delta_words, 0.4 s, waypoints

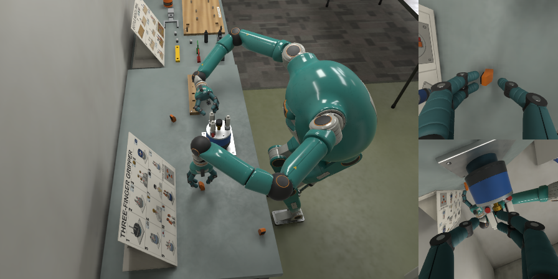R -1 1029 1036, 21 2 -98, 93 -32 19, 30, tips 0 -24 145, 12 22 146, -12 23 146. L -27 1099 697, 0 100 0, 99 0 15, 32, tips 0 25 145, 12 -24 147, -12 -24 147. Base. Camera 1153, 0 77 64, 100 0 0

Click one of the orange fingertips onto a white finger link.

R left 7 up 3 away 49 tipaway 11 ccw 4 tipleft 26 open 3t500499500i500501500m500502500 L down 25 away 1 tipaway 0 close 16t500493498i500506499m500506499
